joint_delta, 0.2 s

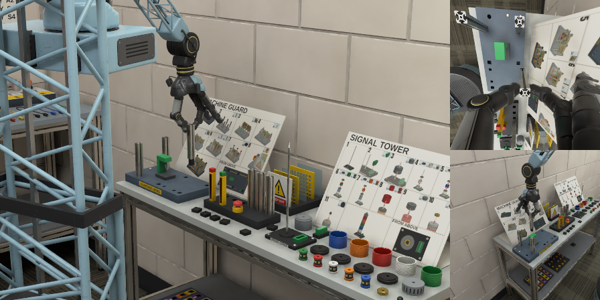R joints -33 76 -30 73 44 38 11, 842 198 215, 8 -4 -100, 93 -36 9, 13, tips 0 -20 175, 30 105 172, 0 16 177, -30 105 172. Torso joints 850. Camera -1179 -1018 802, 85 45 -28, 47 -88 0

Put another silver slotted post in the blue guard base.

R498512500479499504513487t500521490i500503498m500467483r500503498
